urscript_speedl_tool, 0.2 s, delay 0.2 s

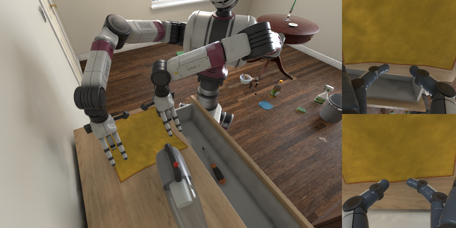R -238 576 393, 0 100 0, 53 0 -85, 30, tips 0 -27 144, 23 101 131, 0 21 145, -23 101 131. L -35 575 520, 0 100 0, -53 0 85, 36, tips 0 28 145, 23 -100 132, 0 -25 147, -23 -100 132. Camera 826, 0 73 69, 100 0 0

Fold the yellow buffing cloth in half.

speedl(in_tool([0.001, -0.003, 0.000, 0.00, 0.00, 0.00]), a=5) # right
rq_move(182) # right
set_thumb([0.000, 0.000, 0.000]) # right
set_index([0.000, 0.000, 0.000]) # right
set_middle([0.000, 0.000, 0.000]) # right
set_ring([0.000, 0.000, 0.000]) # right
speedl(in_tool([-0.002, 0.000, 0.002, 0.00, 0.00, 0.00]), a=5) # left
rq_move(182) # left
set_thumb([0.000, 0.000, 0.000]) # left
set_index([0.000, 0.000, 0.000]) # left
set_middle([0.000, 0.000, 0.000]) # left
set_ring([0.000, 0.000, 0.000]) # left
